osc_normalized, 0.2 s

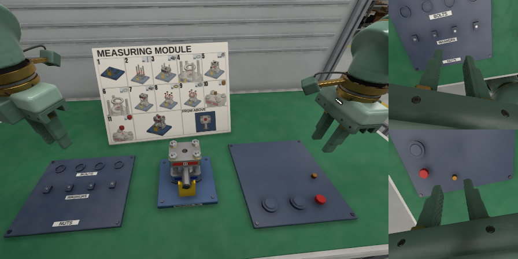R 469 -295 142, 0 0 -100, 100 8 0, 30. L 441 277 175, 0 -1 -100, -34 -94 0, 30. Base. Camera 184 0 431, 75 0 -67, 0 -100 0

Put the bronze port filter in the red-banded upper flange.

[-0.003, -0.037, -0.053, 0.000, 0.000, 0.000, 0.40, 0.000, 0.000, 0.000, 0.000, 0.000, 0.000, 0.46, 0.000, 0.000, 0.000]
